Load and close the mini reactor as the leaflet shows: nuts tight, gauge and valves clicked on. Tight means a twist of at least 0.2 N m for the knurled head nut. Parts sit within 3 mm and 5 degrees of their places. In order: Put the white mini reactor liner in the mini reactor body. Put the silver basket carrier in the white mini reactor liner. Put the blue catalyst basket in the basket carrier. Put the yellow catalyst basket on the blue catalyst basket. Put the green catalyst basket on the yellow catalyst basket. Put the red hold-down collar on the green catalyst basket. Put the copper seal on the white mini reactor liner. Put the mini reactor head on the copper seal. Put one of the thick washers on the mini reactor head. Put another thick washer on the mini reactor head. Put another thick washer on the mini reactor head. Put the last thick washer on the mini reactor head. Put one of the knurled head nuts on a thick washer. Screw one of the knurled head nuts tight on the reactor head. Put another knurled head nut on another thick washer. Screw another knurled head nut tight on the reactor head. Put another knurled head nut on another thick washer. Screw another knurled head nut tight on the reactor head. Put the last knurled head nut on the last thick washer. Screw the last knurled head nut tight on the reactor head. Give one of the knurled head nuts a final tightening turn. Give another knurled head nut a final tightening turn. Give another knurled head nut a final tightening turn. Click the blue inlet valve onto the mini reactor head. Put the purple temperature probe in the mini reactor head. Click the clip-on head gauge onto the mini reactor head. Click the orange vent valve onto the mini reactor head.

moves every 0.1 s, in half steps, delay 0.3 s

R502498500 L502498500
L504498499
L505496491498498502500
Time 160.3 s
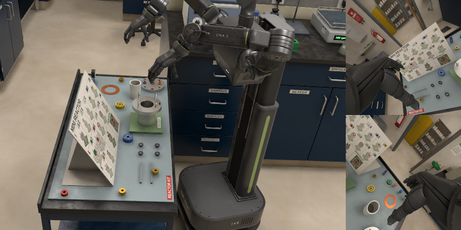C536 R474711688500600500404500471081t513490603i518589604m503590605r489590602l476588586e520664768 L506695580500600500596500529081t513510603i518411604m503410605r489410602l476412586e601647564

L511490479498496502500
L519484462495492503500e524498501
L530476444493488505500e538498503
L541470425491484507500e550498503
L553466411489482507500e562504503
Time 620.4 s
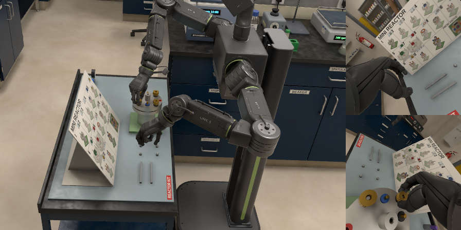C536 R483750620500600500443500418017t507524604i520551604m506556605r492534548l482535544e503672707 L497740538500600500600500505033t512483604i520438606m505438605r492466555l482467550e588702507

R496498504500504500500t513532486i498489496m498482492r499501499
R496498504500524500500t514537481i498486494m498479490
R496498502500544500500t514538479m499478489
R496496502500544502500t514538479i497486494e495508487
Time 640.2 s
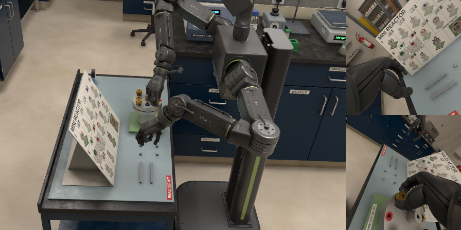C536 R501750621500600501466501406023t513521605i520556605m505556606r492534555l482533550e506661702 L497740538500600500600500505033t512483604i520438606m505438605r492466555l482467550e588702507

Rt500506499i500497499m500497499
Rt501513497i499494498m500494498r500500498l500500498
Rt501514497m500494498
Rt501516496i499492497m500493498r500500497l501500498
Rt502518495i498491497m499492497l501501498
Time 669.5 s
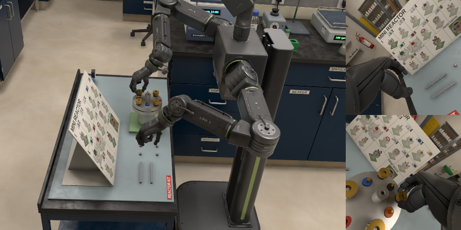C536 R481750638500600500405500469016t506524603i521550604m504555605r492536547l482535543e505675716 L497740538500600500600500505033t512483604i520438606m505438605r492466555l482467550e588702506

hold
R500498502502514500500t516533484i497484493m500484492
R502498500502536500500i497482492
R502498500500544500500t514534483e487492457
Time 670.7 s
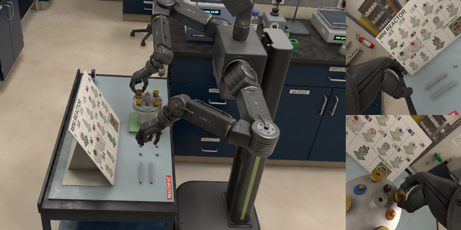C536 R481750639500600500400500491017t507524604i521552605m506553605r492536547l482535543e503673711 L497740538500600500600500505033t512483604i520438606m505438605r492466555l482467550e588702507

hold
Rt521534483m498482491
hold
hold
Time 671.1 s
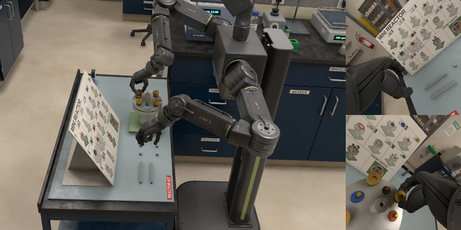C536 R481750639500600500400500508016t505524603i521551605m506554605r492536547l482535543e503670705 L497740538500600500600500505033t512483604i520438606m505438605r492466555l482467550e588702507

hold
Rt513518495i498491497m499490496
Rt499500500i500499500m501500500
Rt500499500i500501500m500501500
R504498502t501498500i500502500m500501500
Rt502498500i500502500m500501500
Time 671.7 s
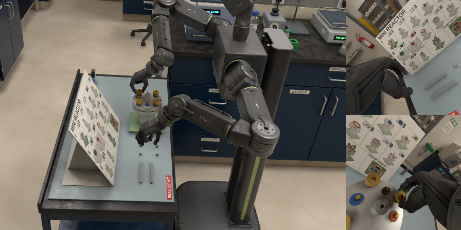C536 R481750639500600500401500511016t504524603i521551605m506554605r492536547l482535543e503669703 L497740538500600500600500505033t512483604i520438606m505438605r492466555l482467550e588703507

Rt502498500i500503500m500502500
Rt505493500i500509500m500507499r500499503l500500502
Rt506495501i499509500m499508499l500499503
Rt506497501i499505500m499504500r500498506l500498505
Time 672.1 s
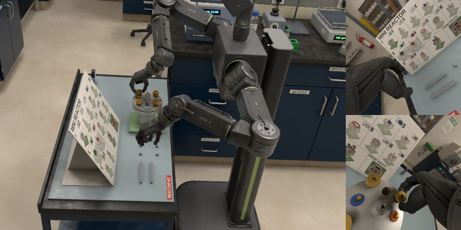C536 R481750639500600500401500512022t503521603i521554605m506557606r492536547l482535543e503669703 L497740538500600500600500505033t512483604i520438606m505438605r492466555l482467550e588702507

Rt504500501m499500500r500500503
Rr500500503l500500502
Rt502500500r500500502l501500501
Rm500499500l501500501
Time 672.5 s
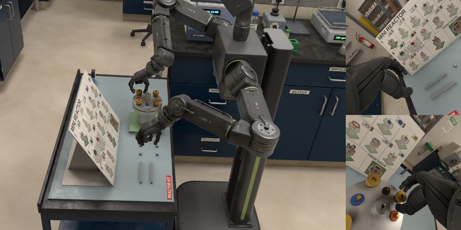C536 R481750639500600500401500512035t509516604i521563605m506564605r492535551l482534546e503669703 L497740538500600500600500505033t512483604i520438606m505438605r492466555l482467550e588702507

Rt501500500l500500501
Rr500500501l500500501
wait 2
R500498502500462500500r500499501e509494527
R500498502500424500500
R502498502500392500500e527492582
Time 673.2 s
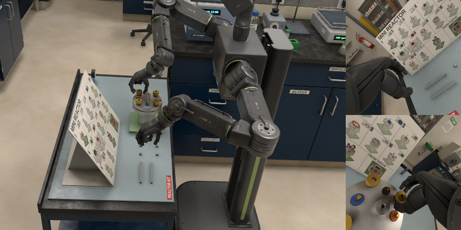C536 R481750639500600500401500512033t512516604i520562605m505562605r492534555l482533550e503669703 L497740538500600500600500505033t512483604i520438606m505438605r492466555l482467550e588702507

R504500504500380500500t500502500i499498500m500498500
R506498503500374500500t500504500i499496500m500496500e529514585
R504498502498380500500t500504500m500496500e527522578
R502496502496412500500t500504500i500496500m500496500e518524552
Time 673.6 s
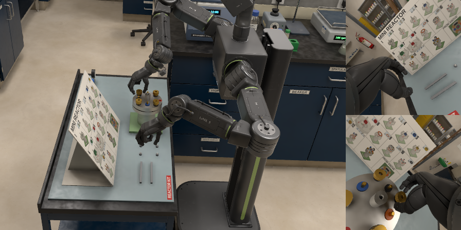C536 R481750639501600501404501473033t512516604i520562605m505562605r492533556l482533550e505668710 L497740538500600500600500505033t512483604i520438606m505438605r492466555l482467550e588702507

R500496502496450500500t500504500i500496500m500496500
Rt500504500i500496500m500496500
Rt500499500i500496500m500496500
R502498500498498500500i500496500m500501500
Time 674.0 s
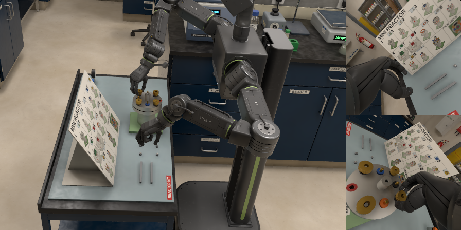C536 R481750639501600501435501424024t513521604i520557605m505557605r492533556l482533550e509670722 L497740538500600500600500505033t512483604i520438606m505438605r492466555l482467550e588702507

Rt500506499i500499500m500498499
Rt501519495i499495498m500493497r500500498l500500499
Rt503528490i499490496m499488495l500500498
Rt502523492i499492497m499490496r500500497l501500498
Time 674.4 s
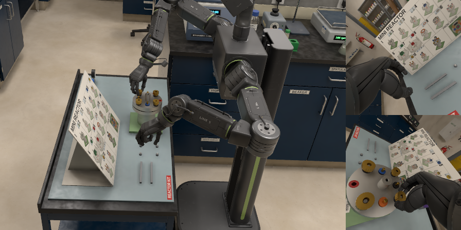C536 R481749639501600500439500420022t513520605i520554605m505556605r492533556l482533550e510671723 L497740538500600500600500505033t512483604i520438606m505438605r492466555l482467550e588702507

Rt502524491i499490497m500488495l501501498
Rt502526489i498489496m500487494r500500498l501501498
Rt502528488r500500498l500500498
R500498502500512500500m499487494r500500498l500500498
R500500502502534500500r500500498l500500498
R500498502500556500500
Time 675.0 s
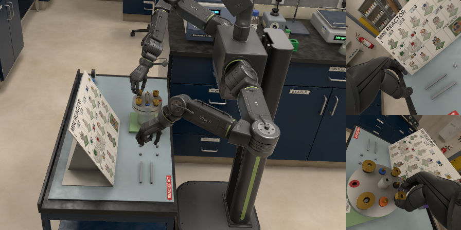C536 R481750639501600500440500420018t513523604i520553605m505554605r492533552l483534547e510671723 L497740538500600500600500505033t512483604i520438606m505438605r492466555l482467550e588702507

R498498502500570502500r500500498l500501498
R496498502498562502500
R496498502498542502500t507527489m499485494r500501498
R496498504
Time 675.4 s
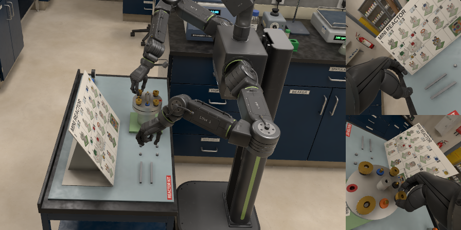C536 R481750639501600500429501429017t511524604i520553605m505555605r492533550l482534544e509673723 L497740538500600500600500505033t512483604i520438606m505438605r492466555l482467550e588702507

Rt512528489m499484493
hold
Rt513528488i498492497r499501500
R497498506502506500500
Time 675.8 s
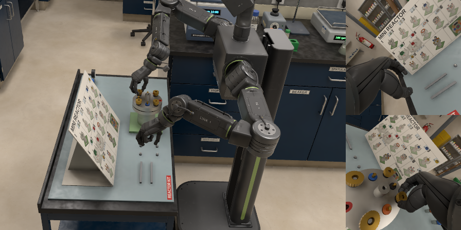C536 R481750638500600500413500450017t506524604i520551604m506556605r492534548l482535543e507676721 L497740538500600500600500505033t512483604i520438606m505438605r492466555l482467550e588702506

R497498506502526500500e492494481
R497498506500544500500t514528488r500501499
R497498506500542502500
hold
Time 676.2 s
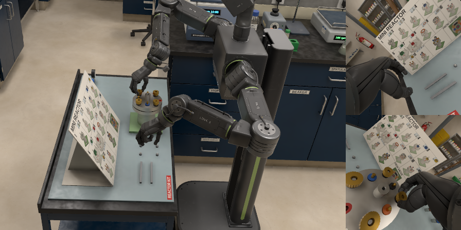C536 R481750638500600500412500452017t507524604i520551604m506556605r491535548l482535543e507676721 L497740538500600500600500505033t512483604i520438606m505438605r492466555l482467550e588702506

R497498506500514500500t516529487m498482492r500501500
R499498506500508500500
hold
hold
